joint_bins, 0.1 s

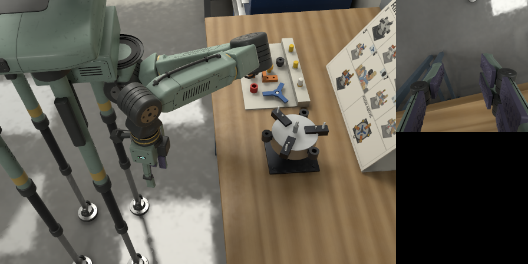R joints 4 105 58 131 -123 -102 -126, 303 -289 137, 0 -1 -100, 30 95 -1, 47. Torso joints 605. Base. Camera 409 -854 1009, 1 61 -79, 100 -6 -4

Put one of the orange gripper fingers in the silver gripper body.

110 128 123 134 122 129 150 74 127 128 128 128
